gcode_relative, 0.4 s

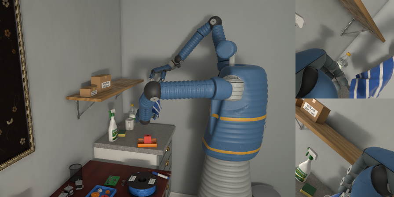R 632 -337 1297, 25 5 -97, 93 26 26, 0, tips 27 67 195, 38 90 200, 7 85 198, -22 84 193. L 610 -138 1081, -36 -88 -31, -93 38 0, 72, tips 26 -26 198, 37 -124 199, 7 -124 200, -22 -125 194. Camera 128 1709 1637, 26 -94 -21, -96 -27 0

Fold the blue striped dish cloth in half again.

T1 G91 G1 X3.5 Y0.9 Z10.2 A-0.3 B0.9 C11.1 S0.0
T2 G91 G1 X0.0 Y-0.6 Z-0.1 A0.0 B0.0 C0.0 S72.1
